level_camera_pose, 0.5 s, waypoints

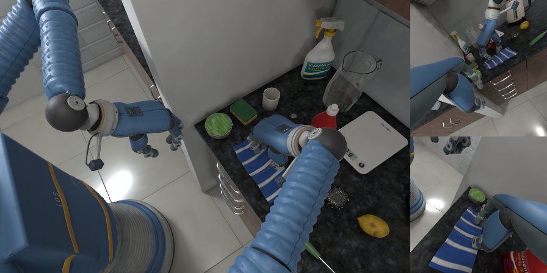R 131 814 365, 4 100 1, -52 2 85, 48, tips 26 38 197, 42 112 200, 11 112 199, -19 65 106. L -204 703 357, -1 100 0, -86 -1 -52, 36, tips 26 -43 198, 42 -105 200, 11 -106 199, -18 -65 107. Camera 865, -9 87 48, 99 10 0
R533704341504600501448502585048t500500500i500500500m500500500r500500500 L449676339499600500414499448036t500500500i500500500m500500500r500500500

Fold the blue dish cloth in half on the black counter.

R530709335500600500448500586049t500499500 L449676340499600500414499448036m500500501
